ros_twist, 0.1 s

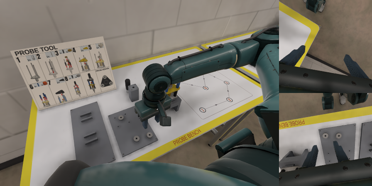R 318 -188 929, 0 0 -100, -6 100 0, 44. L 278 361 967, 0 -1 -100, -29 96 0, 110. Base. Head -26 46. Camera 102 -35 1351, 63 -30 -72, -43 -90 0

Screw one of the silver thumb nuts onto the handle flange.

right_twist: {linear: {x: -0.005, y: -0.009, z: -0.156}, angular: {x: 0.03, y: -0.01, z: -0.21}}
right_gripper: {position: 0.044}
left_twist: {linear: {x: 0.000, y: 0.000, z: 0.000}, angular: {x: 0.00, y: 0.00, z: 0.00}}
left_gripper: {position: 0.110}
cmd_vel: {linear: {x: 0.000, y: 0.000}, angular: {z: 0.00}}
head: {pan: 0.00, tilt: 0.00}
